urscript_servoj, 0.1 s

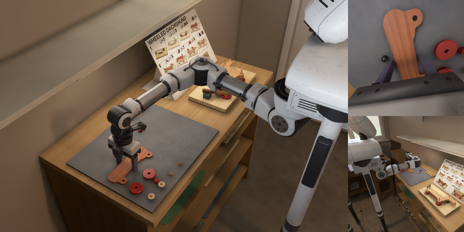R joints 15 94 -94 93 -87 85 -11, 705 286 22, 0 0 -100, -100 1 0, 66. Torso joints 620. Base. Camera 88 900 956, 42 -64 -64, -84 -54 -1
servoj([0.2605, 1.6355, -1.6459, 1.6305, -1.5131, 1.4904, -0.1933])
rq_move(102)
set_torso([0.620])
set_base([0.000, 0.000, 0.0000])

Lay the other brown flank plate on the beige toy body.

rq_move(157)
